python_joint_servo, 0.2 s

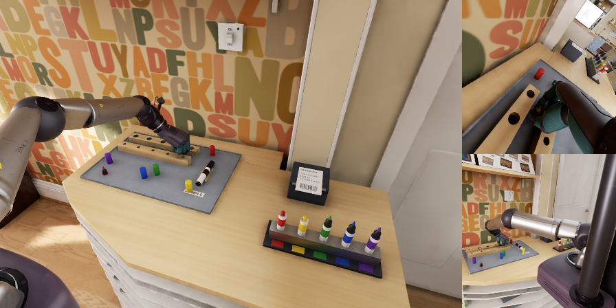R joints -27 88 -49 36 13 63 102, 758 51 27, 14 2 -99, 12 -99 0, 3, tips 15 32 124, 17 58 126, 7 43 71, -10 40 63, -21 39 57. Torso joints 705. Base. Camera 18 -400 643, 76 26 -59, 32 -95 0
arm.servo_j([-0.478, 1.532, -0.861, 0.622, 0.232, 1.097, 1.782])
arm.gripper.move(0.003)
arm.move_thumb(0.015, 0.032, 0.124)
arm.move_index(0.017, 0.058, 0.126)
arm.move_middle(0.007, 0.043, 0.071)
arm.move_ring(-0.010, 0.040, 0.063)
arm.move_little(-0.021, 0.039, 0.057)
torso.move(0.705)
base.move(0.000, 0.000, 0.000)

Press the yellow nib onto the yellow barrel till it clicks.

arm.servo_j([-0.492, 1.484, -0.862, 0.660, 0.226, 1.106, 1.758])
arm.gripper.move(0.000)
arm.move_thumb(0.017, 0.045, 0.120)
arm.move_index(0.018, 0.045, 0.121)
arm.move_middle(0.007, 0.043, 0.069)
arm.move_ring(-0.010, 0.040, 0.061)
arm.move_little(-0.020, 0.039, 0.055)
